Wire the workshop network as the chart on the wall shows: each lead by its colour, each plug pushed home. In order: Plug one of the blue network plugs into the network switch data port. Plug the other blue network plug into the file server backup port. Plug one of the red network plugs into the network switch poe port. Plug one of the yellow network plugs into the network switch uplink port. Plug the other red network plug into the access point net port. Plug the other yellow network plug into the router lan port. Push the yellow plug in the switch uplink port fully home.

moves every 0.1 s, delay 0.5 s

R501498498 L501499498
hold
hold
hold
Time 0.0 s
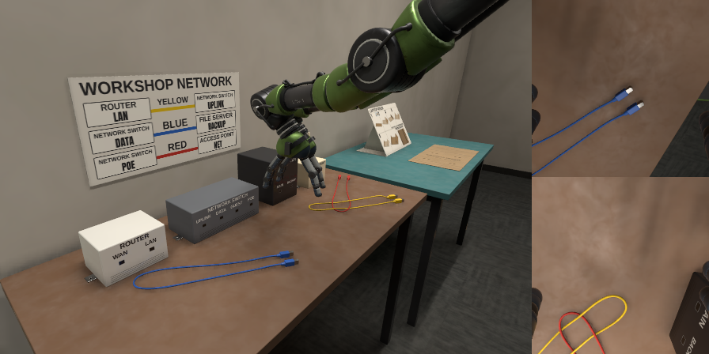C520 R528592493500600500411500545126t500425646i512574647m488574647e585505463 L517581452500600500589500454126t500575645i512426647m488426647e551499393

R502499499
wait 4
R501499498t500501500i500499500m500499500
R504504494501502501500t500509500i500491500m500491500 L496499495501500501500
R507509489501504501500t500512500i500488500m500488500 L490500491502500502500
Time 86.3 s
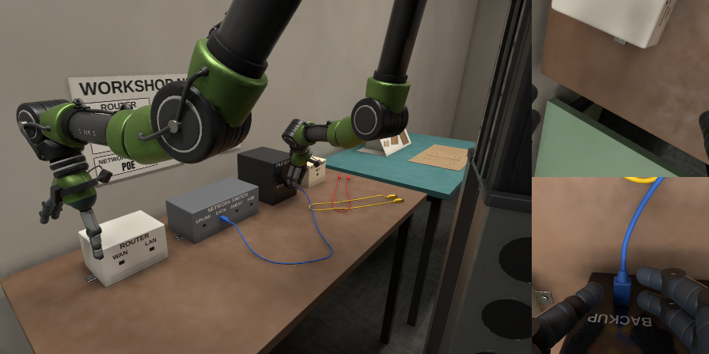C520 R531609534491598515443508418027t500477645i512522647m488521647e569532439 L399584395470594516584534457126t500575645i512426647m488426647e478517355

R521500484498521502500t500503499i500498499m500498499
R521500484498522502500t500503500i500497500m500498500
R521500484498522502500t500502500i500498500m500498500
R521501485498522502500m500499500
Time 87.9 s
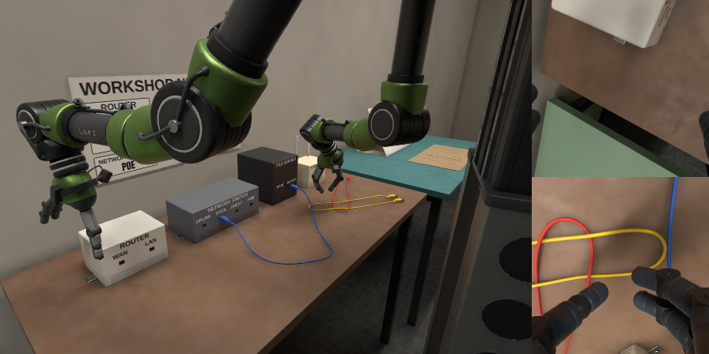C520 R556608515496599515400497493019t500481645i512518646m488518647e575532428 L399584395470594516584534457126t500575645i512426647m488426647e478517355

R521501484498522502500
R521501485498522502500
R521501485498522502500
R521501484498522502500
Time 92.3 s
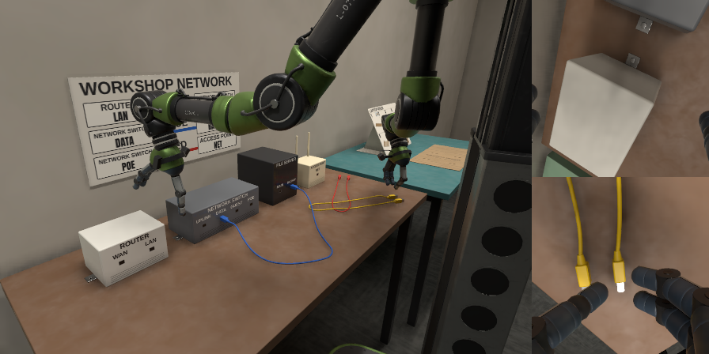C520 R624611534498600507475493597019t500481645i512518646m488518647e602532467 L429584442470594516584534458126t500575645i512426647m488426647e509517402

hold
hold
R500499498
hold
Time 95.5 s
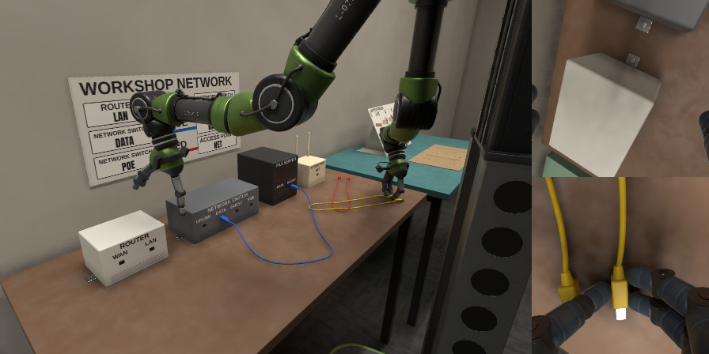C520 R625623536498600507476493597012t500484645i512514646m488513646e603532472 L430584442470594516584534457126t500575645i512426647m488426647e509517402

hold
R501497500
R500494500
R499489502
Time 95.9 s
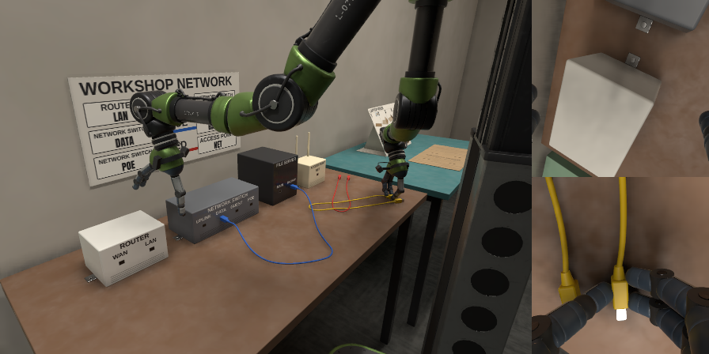C520 R625623536498600507476493597009t500486644i512513646m488512646e603532472 L430584442470594516584534457126t500575645i512426647m488426647e509517402

R497484503
R495479506502498500500
R492474508503496500500
R488470511506493500500
R484467514507490499500
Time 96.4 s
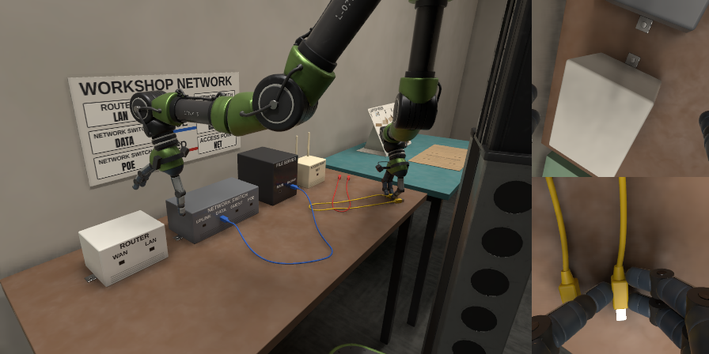C520 R624621536498600507476493597009t500486644i512513646m488512646e603532472 L430584442470594516584534457126t500575645i512426647m488426647e509517402

R480465516509486499500
R478465519509483499500
R477470521508481499500
R477475524506480499500
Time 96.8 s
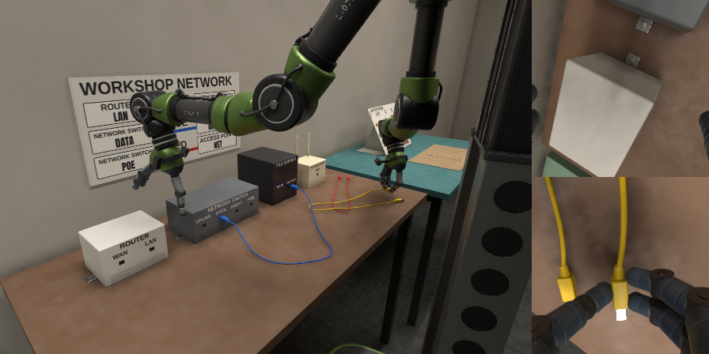C520 R622614539498600510473490596009t500486644i512513646m488512646e603532469 L430584442470594515584534457126t500575645i512426647m488426647e509517402

R477483527503480499500
R477489529501479499500
R477493529499479499500
R476495529498479499500
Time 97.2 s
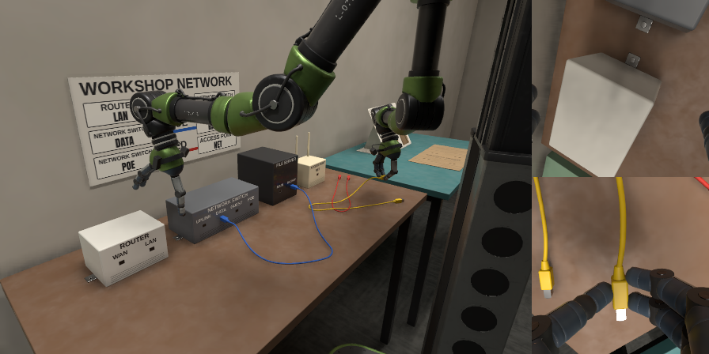C520 R615603545498598519457482588009t500486644i512513646m488512646e604532465 L430584442470594516584534457126t500575645i512426647m488426647e509517402

R474497528497479499500
R472499527496480498500
R470501527494480498500
R469503526494481498500
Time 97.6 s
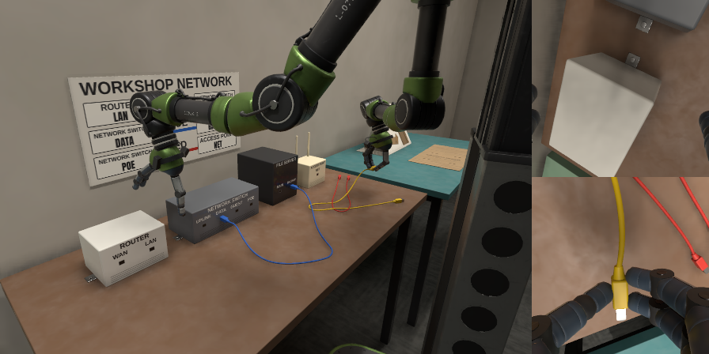C520 R608599554494598520437481576009t500486644i512513646m488512646e605532471 L430584442470594516584534457126t500575645i512426647m488426647e509517402

R469507525493482498500
R470512524494483498500
R474518521495484498500
R479523517496486499500
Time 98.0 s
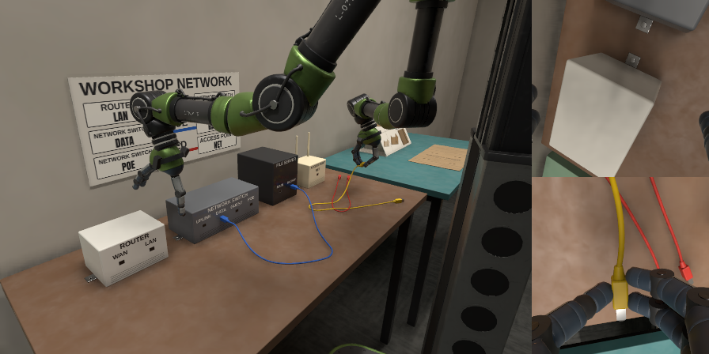C520 R597599565493599512420487558009t500486644i512513646m488512646e604532482 L430584442470594516584534457126t500575645i512426647m488426647e509517402

R486526513498490500500
R492526509499493500500
R499524506
R503520504
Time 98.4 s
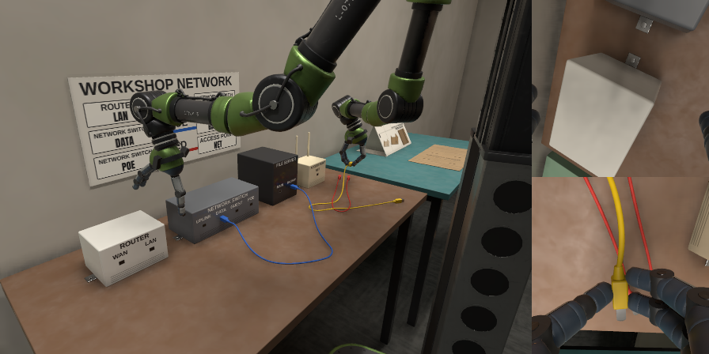C520 R589602572493600505411492544009t500486644i512513646m488512646e600531495 L430584443470594515584534457126t500575645i512426647m488426647e509517402

R504515503
R503510502
R502505500
hold
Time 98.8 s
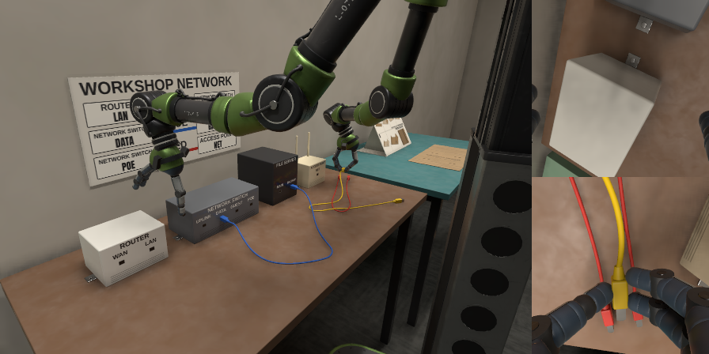C520 R585611576493600502407493535009t500486644i512513646m488512646e597529502 L430584442470594515584534457126t500575645i512426647m488426647e509517402

hold
hold
hold
hold
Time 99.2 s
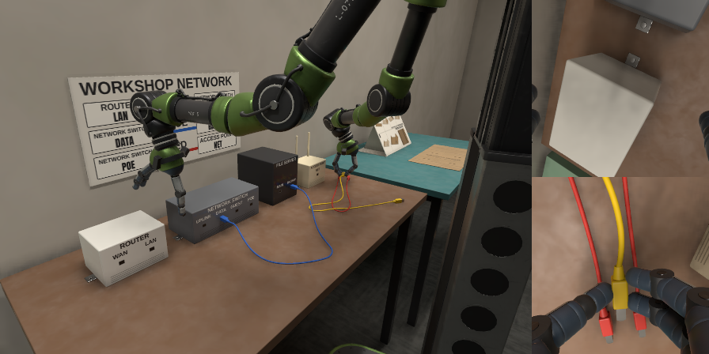C520 R586615577493600502407493535009t500486644i512513646m488512646e597528504 L430584442470594515584534457126t500575645i512426647m488426647e509517402

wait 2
R500501498
R500503498t500505499i500494498m500494498
R500508498
R501511498
R501513498
R501513499t500507497m500494498
R500511498
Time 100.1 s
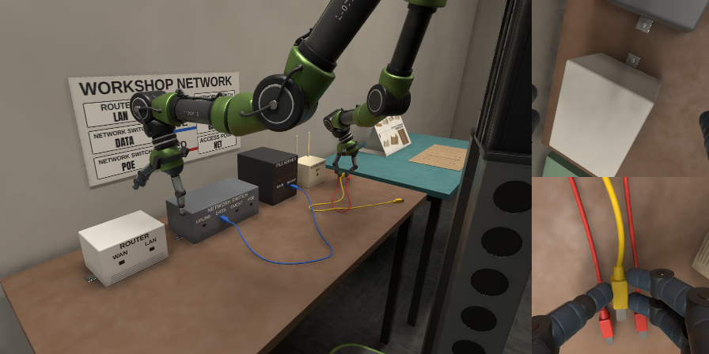C520 R586616577493600502407493535009t500486645i512512646m488511646e597528504 L430584442470594515584534457126t500575645i512426647m488426647e509517402

R500509498
hold
hold
hold
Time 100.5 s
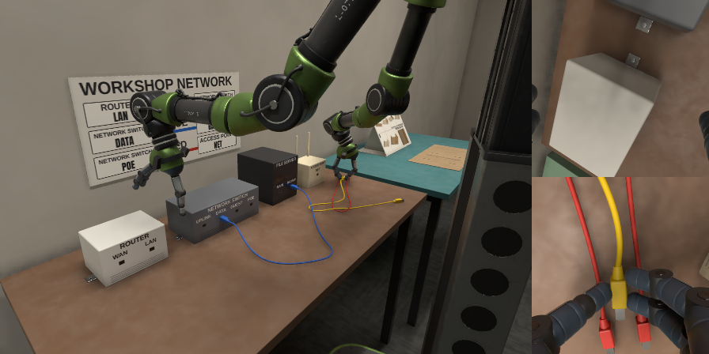C520 R586621577493600502407493535009t500486645i512512646m488511646e596528506 L430584442470594515584534457126t500575645i512426647m488426647e509517402

hold
Ri500496499m500495499
Rt500502499i500500499m500500499
Rt500497500i500504500m500505500
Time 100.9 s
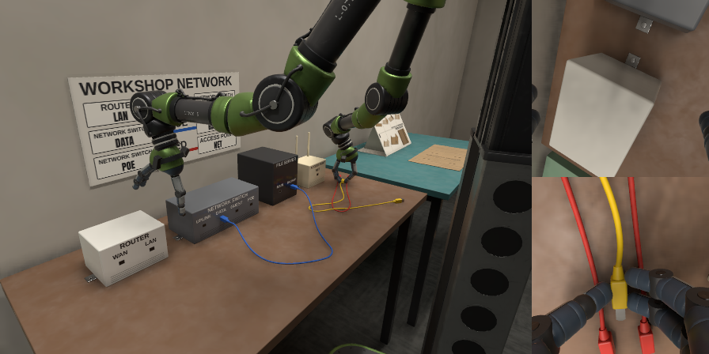C520 R586622576493600502407493535009t500486645i512512646m488511646e596528507 L430584442470594515584534457126t500575645i512426647m488426647e509517402

Rt500495501i500505501m500506501
Rt500495501i500505501m500506501
Ri500503501m500503501
Rt500499500i500501500m500501500
hold
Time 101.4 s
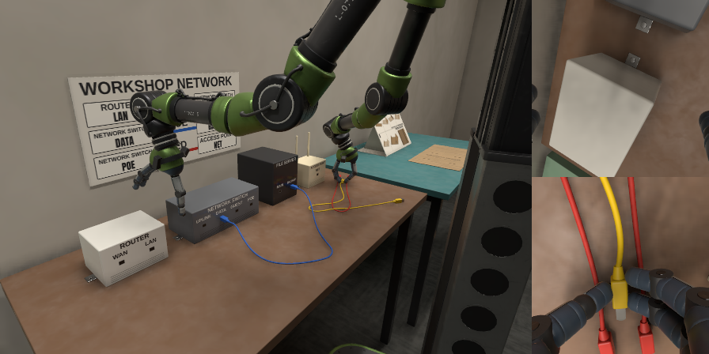C520 R586622576493600502407493535010t500486645i512513646m488512646e596528507 L430584442470594515584534457126t500575645i512426647m488426647e509517402

hold
R500496499
R501492500
R502486501501500501500
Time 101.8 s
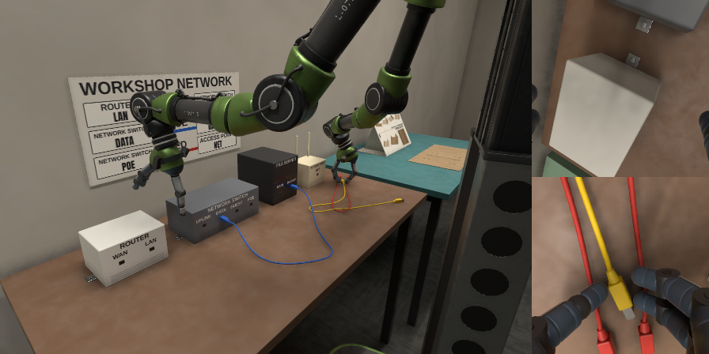C520 R586622576493600502407493535020t500481645i512518647m488518647e596528507 L430584442470594515584534457126t500575645i512426647m488426647e509517402

R505483504501499502500
R511486508502498504500
R516491513504497507500t500503500i500497500m500497500
R520496516505497509500t500503499i500498499m500497499
R522499518505497510500t500502500i500498500m500498500
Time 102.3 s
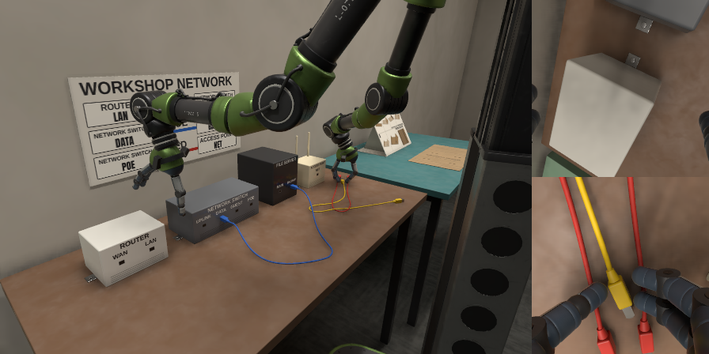C520 R586621577493600502407493535020t500481645i512518647m488518647e596528506 L430584443470594515584534457126t500575645i512426647m488426647e509517402

R523501519505496510500t500502499i500498499m500498499
R523502519505496510500t500500501i500499500m500499500
R519501516504497508500t500502500i500499500m500498500
R515500511504498506500t500504499i500497500m500496499
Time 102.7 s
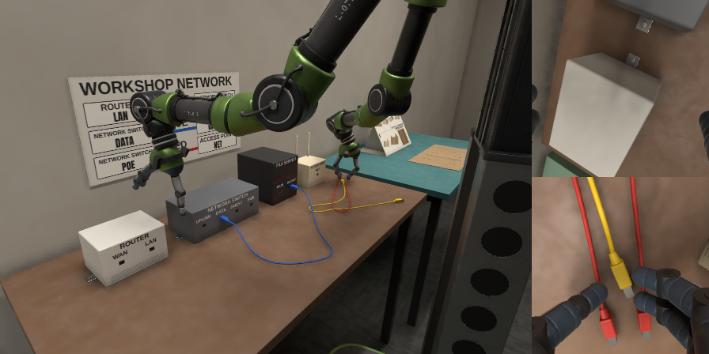C520 R590617580487599505406486532016t500483645i512516646m488516647e599529504 L430584442470594516584534457126t500575645i512426647m488426647e509517402

R509499506t500499500i500500501m500501500
Rt500498501
Rt500498501
hold
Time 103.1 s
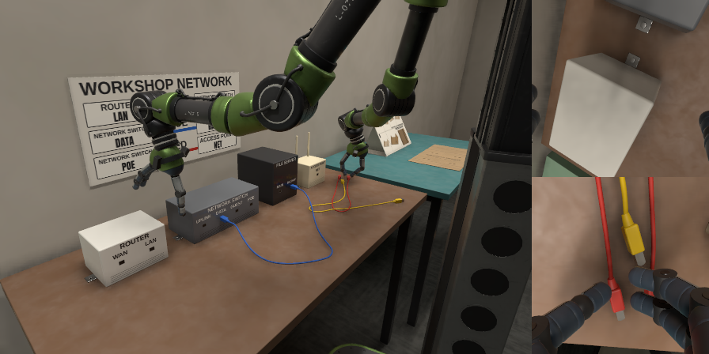C520 R597618587475597509407474527013t500484645i512515646m488514646e602528506 L430584442470594516584534457126t500575645i512426647m488426647e509517402

hold
R500502499500498500500
R500504499500496500500
R500506499500494500500
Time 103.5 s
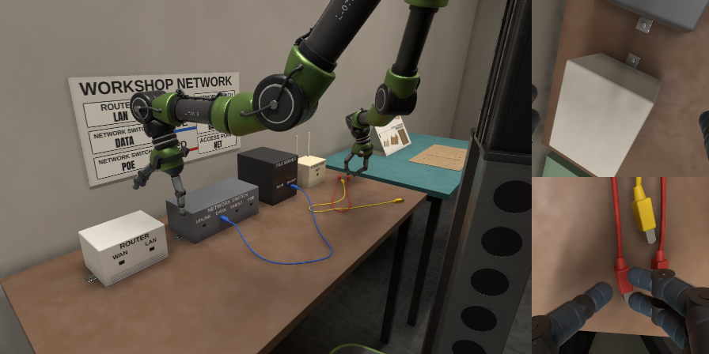C520 R599618588473596511408471526014t500484646i512515647m488515646e603528506 L430584442470594515584534457126t500575645i512426647m488426647e509517402

R500506499500493500500
R500506499
R500504499
R500504499
R500503498
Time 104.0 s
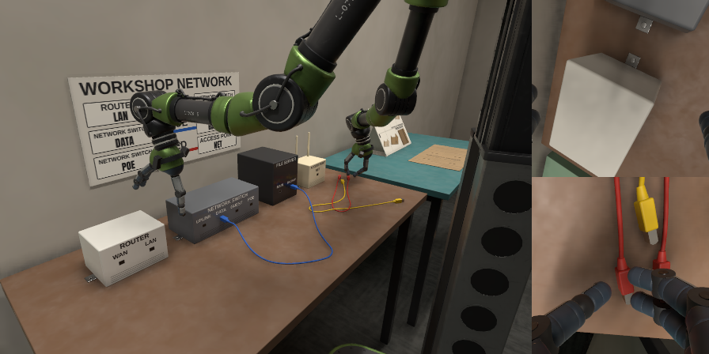C520 R599619588472596510407471522014t500484646i512515647m488515646e603528506 L430584443470594515584534457126t500575645i512426647m488426647e509517402

R499503498
R498503499500500501500
R496503499501500502500
R496504499501500503500
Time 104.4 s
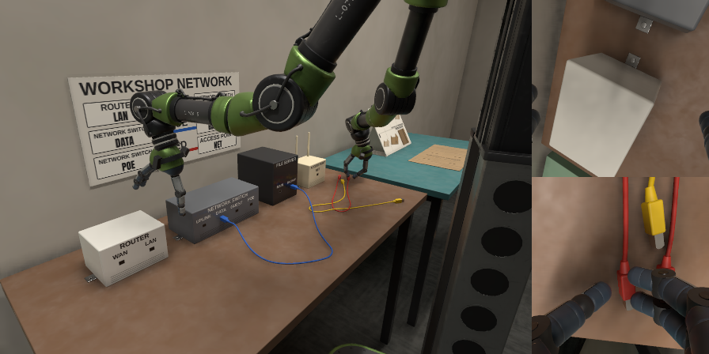C520 R599621588472596509406471519014t500484646i512515647m488515646e603528507 L430584442470594515584534457126t500575645i512426647m488426647e509517402

R496503499
R497502499i500498499m500499500
R497502499i500498499
R496502499i500498499
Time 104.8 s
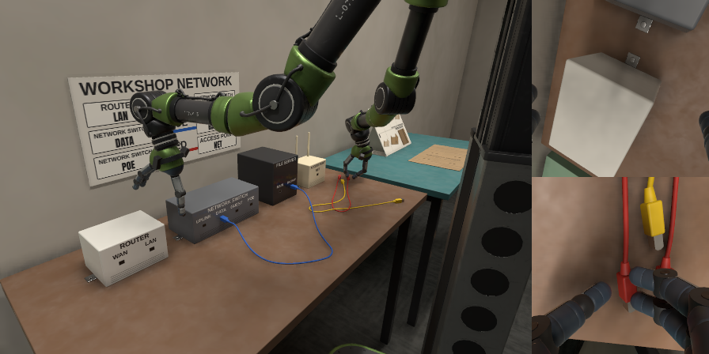C520 R598621589471595509407470518015t500484646i512517647m488516646e603527508 L430584442470594516584534457126t500575645i512426647m488426647e509517402

R496502499499500497500m500499501
R496501500499500494500i500498500
R496501500498500492500m500498500
R497501500498500492500
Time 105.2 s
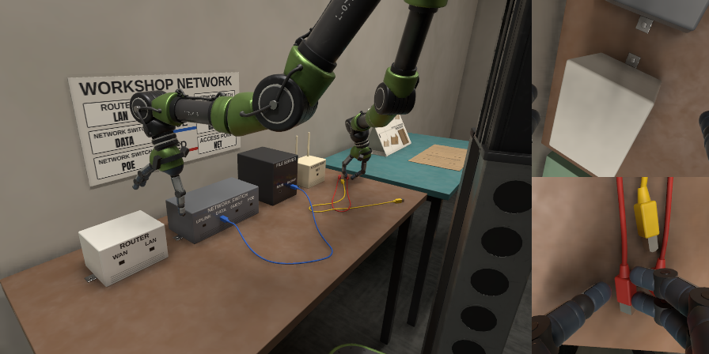C520 R596622589469595510407468518015t500484646i512516646m488516646e603528508 L430584442470594516584534457126t500575645i512426647m488426647e509517402

R498501499499500494500
hold
R500501499i500499500
hold
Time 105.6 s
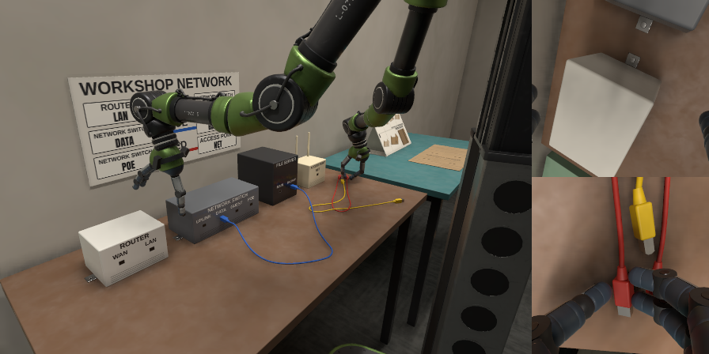C520 R595622589475596508405473519014t500484646i512515646m488515647e601527509 L430584442470594516584534457126t500575645i512426647m488426647e509517402

Rt500499500m500498499
hold
R500501499499500498500i500499500
R500501499499500496500
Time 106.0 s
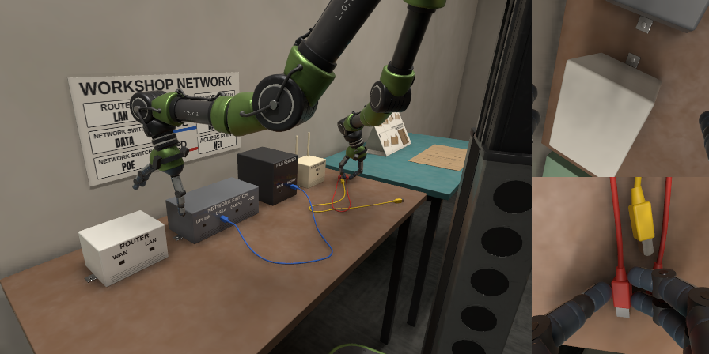C520 R595623589479597508404478519014t500484645i512515647m488515647e600526511 L430584442470594516584534457126t500575645i512426647m488426647e509517402

R500501499499500493500m500499499
R500502499499501492500
R500503498499501491500t500502499i500497499m500497499
R499503498499500491500t500503499i500496498
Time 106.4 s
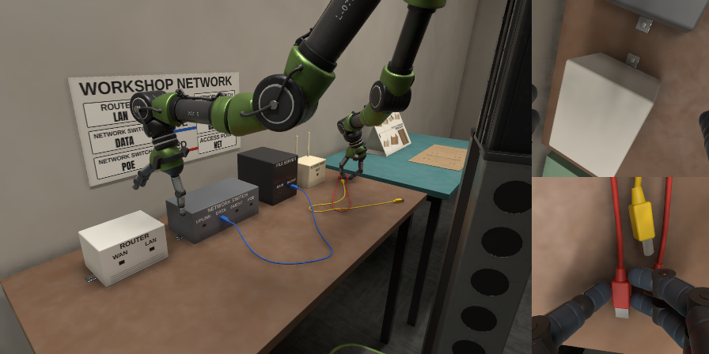C520 R595623589479598508404478519013t500484645i512515647m488515647e600526511 L430584442470594516584534457126t500575645i512426647m488426647e509517402

R500503498499500493500
R500503499500500494500i500496499m500497499
R500503499
R500503498
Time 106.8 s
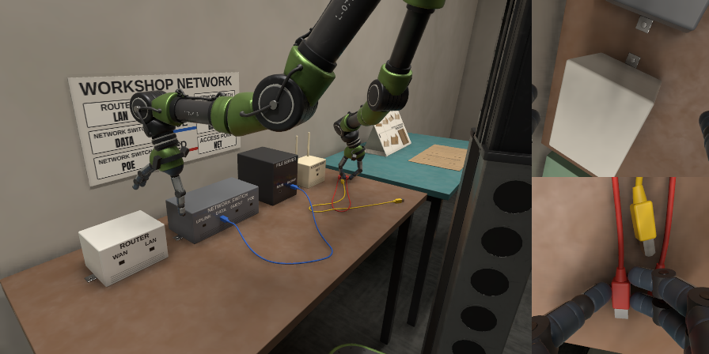C520 R595623589487599506403486519013t500485645i512515647m488514646e598525514 L430584442470594516584534457126t500575645i512426647m488426647e509517402

hold
R500503498499500500500
hold
hold
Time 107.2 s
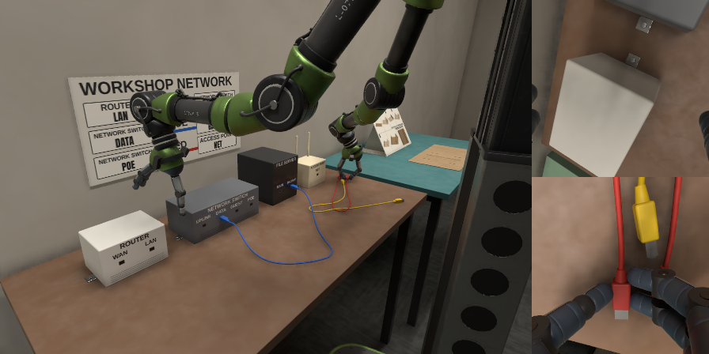C520 R594624589495600506402494519011t500486644i512514647m488514646e596524516 L430584442470594516584534457126t500575645i512426647m488426647e509517402

hold
R501503498t500503500i500495498m500496499
Rt500505498i500493497m500494498
R501502498
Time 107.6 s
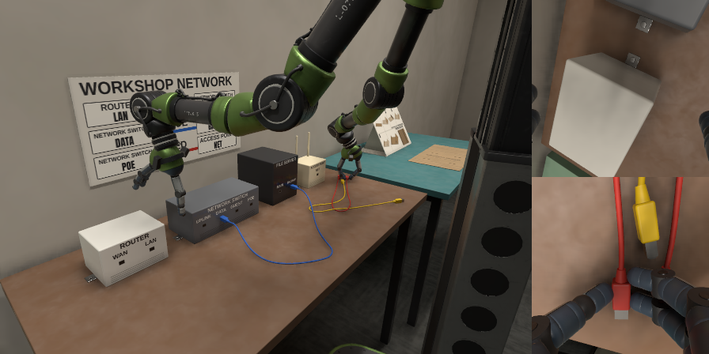C520 R594624589496600505402495519011t500486644i512514646m488514646e596524517 L430584442470594516584534457126t500575645i512426647m488426647e509517402

R501500498m500494498
R501497498t500505499
R502492497
R504485495501500499500
R506477491501499498500t500503499i500496499m500497499
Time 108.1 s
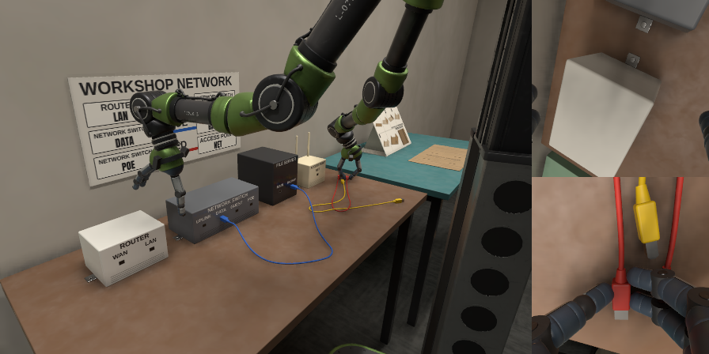C520 R595624589496600505402495519010t500486644i512513646m488513646e596524517 L430584442470594516584534457126t500575645i512426647m488426647e509517402

R509468485501497496500
R510461480501496495500
R511456473502494493500t500505499m500496499
R511454467502493493500t500506498i500495498
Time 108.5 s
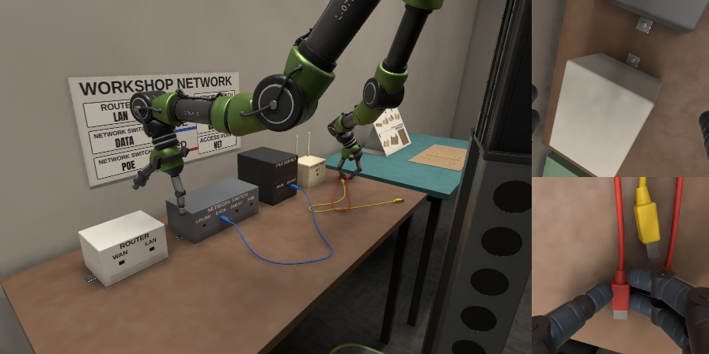C520 R595621589496600505402495519010t500486644i512513646m488513646e597525514 L430584443470594515584534457126t500575645i512426647m488426647e509517402

R509454461502492494500i500494498m500495498
R507454458502491495500m500494498
R505454455502490497500t500506498
R503455453502490498500
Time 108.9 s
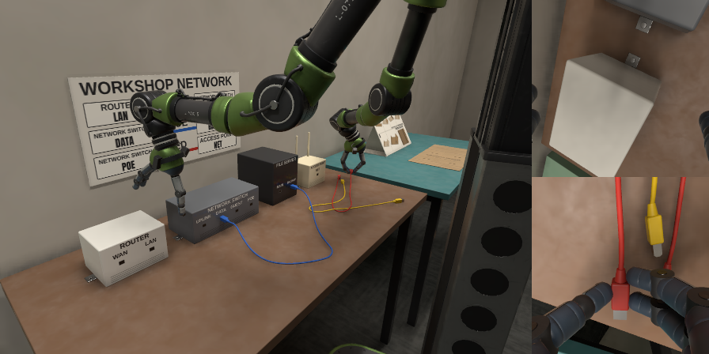C520 R598611584500600506401499515011t500485644i512513646m488513646e599529502 L430584442470594515584534457126t500575645i512426647m488426647e509517402

R499457452502489499500
R493460451503487500500
R484464452503485500500
R477467452503483501500
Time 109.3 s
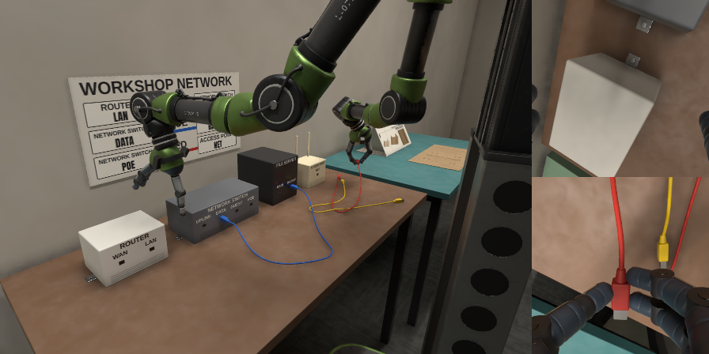C520 R600596571506599509400505506010t500486644i512513646m488513646e603532484 L430584442470594515584534457126t500575645i512426647m488426647e509517402

R471471453503482501500
R468474453503481501500
R465476453503480501500
R463477452503479501500
